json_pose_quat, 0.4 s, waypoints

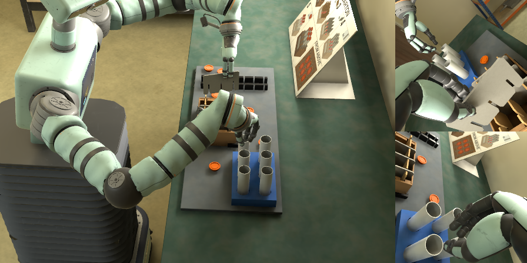R 583 -215 173, 0 0 -100, 61 80 0, 13, tips 13 27 104, 20 52 106, 5 52 105. L 529 57 178, 2 -8 -100, -10 99 -8, 0, tips 13 -34 105, 20 -46 105, 5 -44 106. Base. Camera 544 -1227 1146, -6 73 -68, 100 7 -2
{"right": {"position": [0.583, -0.215, 0.173], "rotation": [0.001, 0.320, 0.948, 0.002], "gripper": 0.013, "thumb": [0.013, 0.027, 0.104], "index": [0.020, 0.052, 0.106], "middle": [0.005, 0.052, 0.105]}, "left": {"position": [0.529, 0.057, 0.178], "rotation": [0.006, -0.051, 0.998, -0.038], "gripper": 0.000, "thumb": [0.013, -0.034, 0.105], "index": [0.020, -0.046, 0.105], "middle": [0.005, -0.044, 0.106]}, "base": [0.000, 0.000, 0.000]}

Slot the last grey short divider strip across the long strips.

{"right": {"position": [0.582, -0.215, 0.173], "rotation": [0.000, 0.313, 0.950, 0.001], "gripper": 0.012, "thumb": [0.013, 0.028, 0.104]}, "left": {"position": [0.520, 0.058, 0.160], "rotation": [-0.002, -0.004, 0.999, -0.036], "gripper": 0.001, "thumb": [0.014, -0.042, 0.101], "index": [0.019, -0.043, 0.104], "middle": [0.005, -0.039, 0.103]}, "base": [0.000, -0.001, -0.001]}
